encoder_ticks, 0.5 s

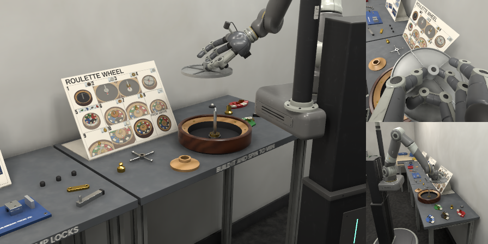R joints 36 21 26 128 54 56 -70, 540 123 274, 28 75 -59, 96 -27 11, 19, tips 0 -9 174, 30 60 178, 0 33 179, -30 -25 119. Torso joints 872. Base. Camera -1041 952 701, 85 -39 -35, -41 -91 0
2454,2291,2345,3506,2658,2683,1255,19,0,-9,174,30,60,178,0,33,179,-30,-25,119,872,0,0,2048

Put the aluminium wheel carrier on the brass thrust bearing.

2497,2338,2359,3706,2899,2599,939,5,0,4,168,30,60,178,0,14,174,-30,-25,120,872,0,0,2048
